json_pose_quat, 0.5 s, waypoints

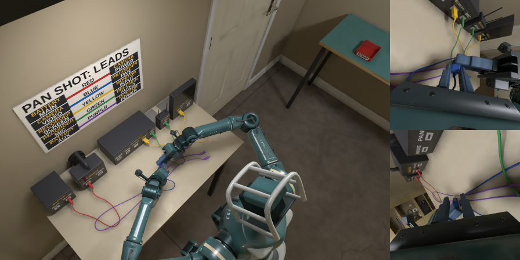R 524 48 97, 21 68 -71, -21 -67 -71, 26. L 502 62 94, 42 -72 -56, -21 -68 71, 19. Base. Camera 89 465 1316, 30 -46 -83, -74 -67 10
{"right": {"position": [0.524, 0.048, 0.097], "rotation": [0.379, -0.913, 0.139, -0.059], "gripper": 0.026}, "left": {"position": [0.502, 0.062, 0.094], "rotation": [0.403, 0.883, -0.010, 0.243], "gripper": 0.019}, "base": [0.000, 0.000, 0.000]}

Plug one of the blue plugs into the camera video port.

{"right": {"position": [0.501, -0.034, 0.164], "rotation": [0.357, -0.923, 0.127, -0.068], "gripper": 0.038}, "left": {"position": [0.507, 0.073, 0.095], "rotation": [0.385, 0.888, -0.008, 0.250], "gripper": 0.000}}
